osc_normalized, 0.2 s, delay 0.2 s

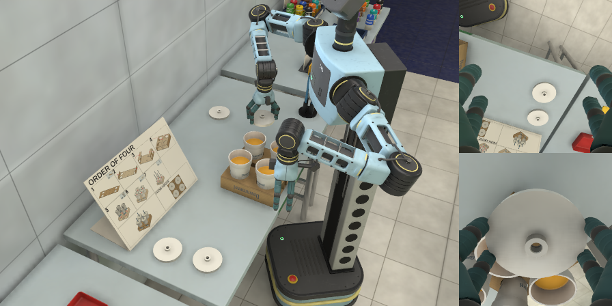R 275 -157 198, 1 -1 -100, -98 -18 0, 87, tips 20 -51 131, 19 53 131, -19 52 131, -19 -51 131. L 319 399 335, 0 0 -100, 25 97 0, 104, tips 19 60 131, 19 -60 131, -19 -60 131, -19 60 131. Base. Camera 602 1322 1325, -10 -74 -66, -99 13 0

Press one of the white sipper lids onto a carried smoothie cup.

[-0.164, 0.210, -0.031, 0.000, 0.000, 0.000, -0.30, 0.000, 0.000, 0.000, 0.000, 0.000, 0.000, 0.000, 0.000, 0.000, 0.000, 0.000, 0.000, 0.000, 0.003, -0.001, 0.000, 0.000, 0.000, -0.85, 0.000, 0.000, 0.000, 0.000, 0.000, 0.000, 0.000, 0.000, 0.000, 0.000, 0.000, 0.000, 0.000, 0.000, 0.000]
